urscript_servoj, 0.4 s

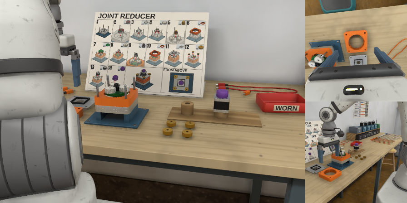R joints -27 13 115 0 52 27, 451 200 114, 0 0 -100, 0 100 0, 110. Torso joints 405. Base. Camera -222 -220 334, 91 21 -35, 22 -97 -1
servoj([-0.4727, 0.2231, 2.0150, 0.0002, 0.9033, 0.4774])
rq_move(0)
set_torso([0.405])
set_base([0.000, 0.000, 0.0000])

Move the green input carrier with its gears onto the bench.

servoj([-0.3608, 0.1576, 1.9744, 0.0000, 1.0125, 0.3657])
